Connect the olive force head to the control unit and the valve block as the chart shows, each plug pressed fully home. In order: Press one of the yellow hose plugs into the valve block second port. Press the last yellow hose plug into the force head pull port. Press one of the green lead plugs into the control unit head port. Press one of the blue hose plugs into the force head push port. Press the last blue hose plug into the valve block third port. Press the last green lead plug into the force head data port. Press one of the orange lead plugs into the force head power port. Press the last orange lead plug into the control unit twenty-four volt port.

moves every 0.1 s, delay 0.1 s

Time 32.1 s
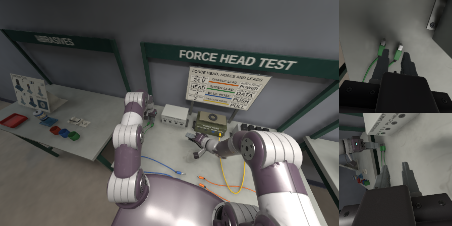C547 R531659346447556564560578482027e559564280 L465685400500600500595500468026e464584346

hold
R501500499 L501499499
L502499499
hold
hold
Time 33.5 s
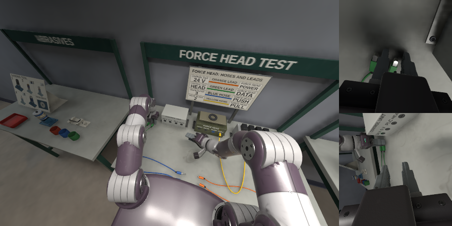C547 R531660346447556564560578482027e559564280 L468695403500600500595500468026e466594349

hold
hold
hold
L500499499500500500473
hold
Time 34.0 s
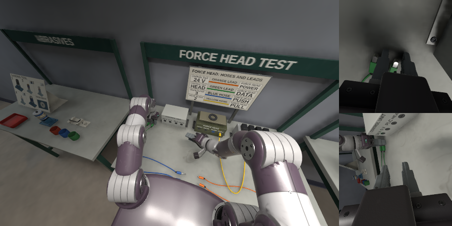C547 R531660346447556564560578482027e559564281 L468696403500600500595500468026e466594349

hold
hold
R496499500500499500500 L500493498500500498500
R488500502499498500500 L500482496500500496500
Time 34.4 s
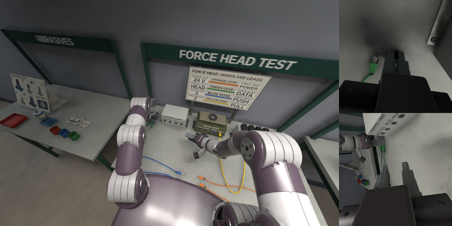C547 R531660346447556564560578482027e558564281 L468696403500600500595500468007e465593349

R478501506497496500500 L504470491501499491500
R469503509496494500500 L512460483502499486500
R468505509496494501500 L522458476503498483500
R474505508496495501500 L531462471503497481500
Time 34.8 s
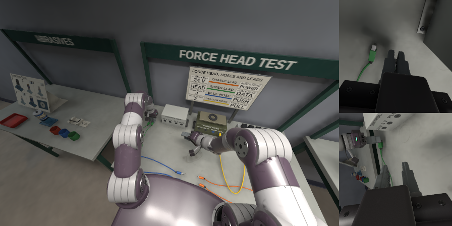C547 R521661350443559557562577482027e554565285 L472683398515599503594487469007e463578342

R484504505 L538470468501498481500
R493502502499498500500 L544476466499498482500
L546482465496499483500
L547486464493500483500
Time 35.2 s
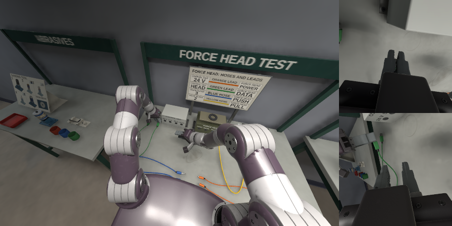C547 R515663353441561553562576482027e552567288 L488671386539592506589464472007e464567334

L547489463490502484500
L545493464487505486500
L538498469487506489500
L529502477490505492500
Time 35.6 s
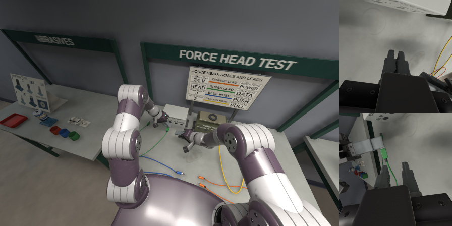C547 R515663353441561553562576482027e552567289 L506668371556582491579443476007e469567333

L518503485493503495500
L509501492
hold
hold
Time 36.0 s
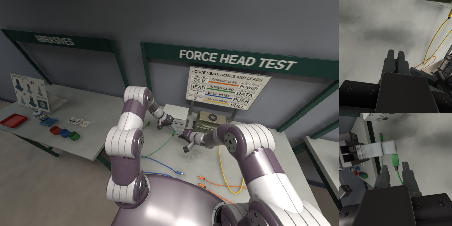C547 R515663352441561553562576482027e552567288 L512669366560578482574437478007e471569334

hold
hold
hold
hold
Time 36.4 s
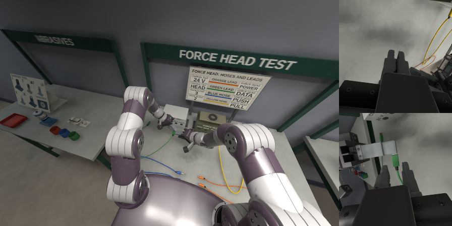C547 R515663352441561553562576482027e552567288 L512669366560578482574437478007e471569334

hold
R492507503500502500500
R484514507499503500500
R483515509
R487512508
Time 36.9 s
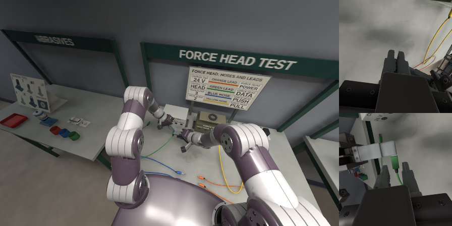C547 R511667355442561554562576480027e548571291 L512669366560578482574437478007e471569334

R492507505
R495504503
hold
hold
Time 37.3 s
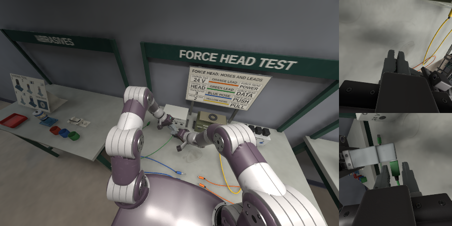C547 R508670357442561554562576480027e547574293 L512669366560578482574437478007e471569334

hold
R500499499500500500473
hold
hold
hold
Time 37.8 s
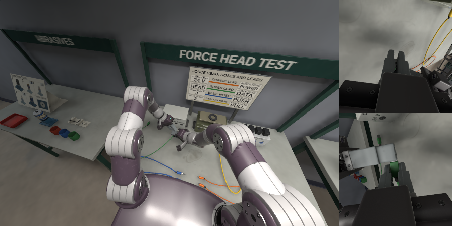C547 R507670357442561554562576480014e547574293 L512669366560578482574437478007e471569334

hold
hold
L500499499500500500519
hold
hold
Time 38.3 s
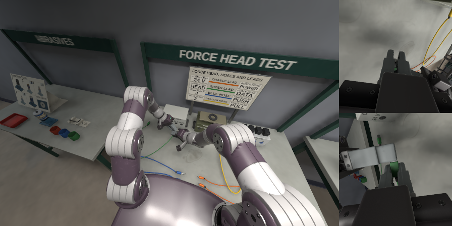C547 R507670357442561554562576480014e547574293 L512669366560578482574437478026e471569334

hold
L497495500
L490486502
L483480500503502502500
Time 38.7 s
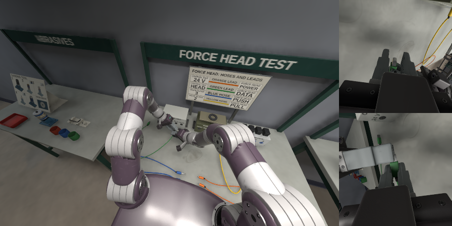C547 R507670357442561554562576480014e547574293 L510666366561578482574437478026e469567333

L480480495506506505500
R503495502 L479483490509509507500
R507487510 L480488486512511508500
R510486517499499498500 L482492484513511507500
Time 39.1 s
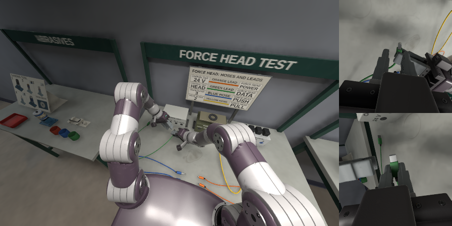C547 R509668360442561554562576480014e548572294 L502659364552584486576447462026e467558326

R512492522496498494500 L483495482513511506500
R512501520493496491500 L484497480513511506500
R510506515490494488500 L485499479513512505500
R508509509488493487500 L486500479512512505500
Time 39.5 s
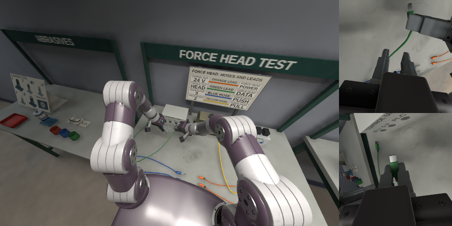C547 R513667368447572544571566477014e549570301 L494658356544590496572462441026e466552315

R507511507487494486500 L487501478511513505500
R507513505488495486500 L488502478510514506500
R508514506488495485500 L488503478509514507500
R509515506490497484500 L489504478508514507500
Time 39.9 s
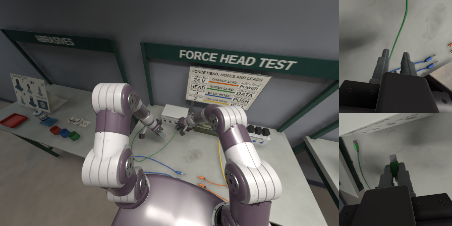C547 R516673372460588525585546474014e546570311 L489659347536593503561478424026e465548306

R510516507493500482500 L490504478507514508500
R509516507498501480500 L490504478506514509500
R509514507502502480500 L490504479506514510500
R508512507506502481500e489506501 L491505480505512509500e504494493
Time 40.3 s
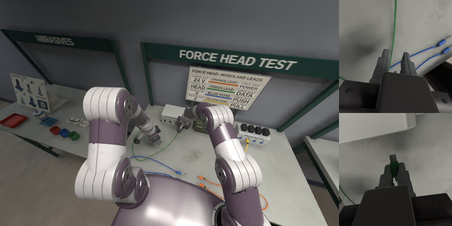C547 R520680375485597520594520471014e539576314 L484662338526596506545494411026e466546299

R508511508509502481500 L493504483503509508500
R506509507509501483500 L495503489502505505500
R504508506508501488500 L498501495501502502500
R503505504506500493500
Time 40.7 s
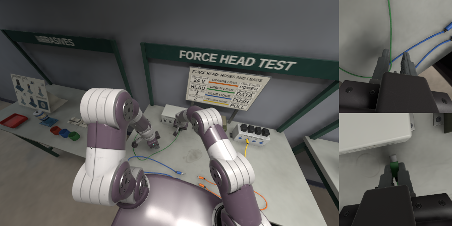C547 R522685379507595531596502471014e533580315 L482664334519598508537500407026e467545297

R501501501503500497500 L501499498
hold
hold
hold
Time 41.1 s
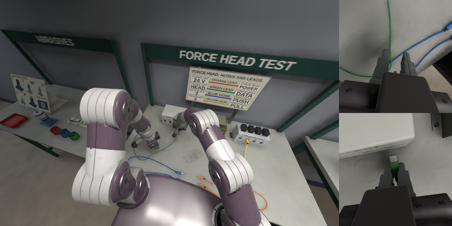C547 R522686379510594533596500471014e532581314 L482664334519598508537500407026e467545297

hold
hold
R502499498
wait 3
R502500502500499499500
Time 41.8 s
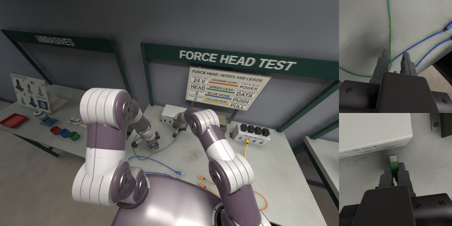C547 R523686379510594533596500471014e532581314 L482664334519598508537500407026e467545297

R503501505501499499500
R503501507
R502500507
R503499507
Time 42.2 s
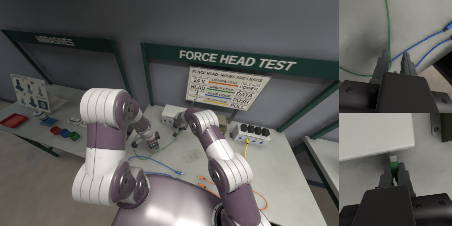C547 R523686382510594534596500472014e532583316 L482664334519598508537500407026e467545297

R503498506
R503499507
R504499509
R504499510
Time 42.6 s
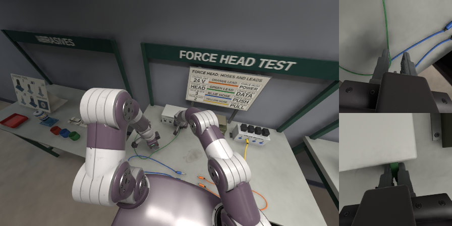C547 R525686385510594533596499472014e533585317 L482664334519598508537500407026e467545298

R504499511
R504500510
hold
R502500503
